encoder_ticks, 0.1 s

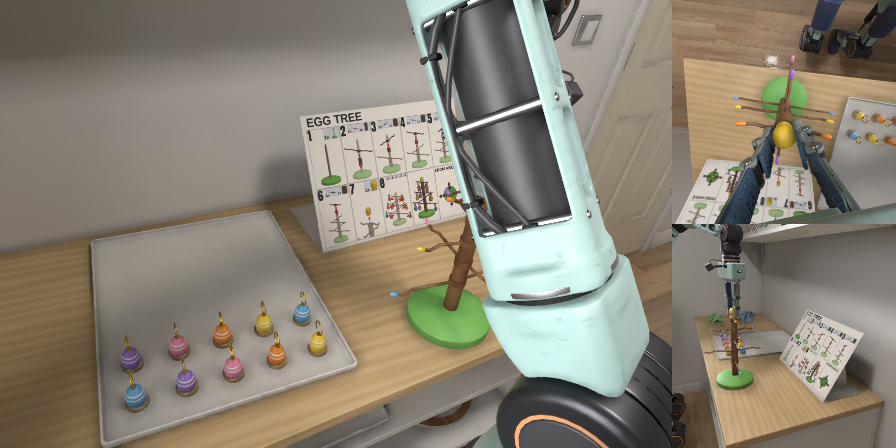R joints -20 35 -76 100 36 74 94, 413 -257 1070, 0 0 -100, -37 93 0, 28. Torso joints 356. Base. Camera -60 279 1424, 72 -41 -57, -45 -89 7
1816,2449,1184,3182,2453,2890,3123,28,356,0,0,2048

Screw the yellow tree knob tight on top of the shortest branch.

1816,2452,1182,3181,2455,2891,3131,1,356,0,0,2048
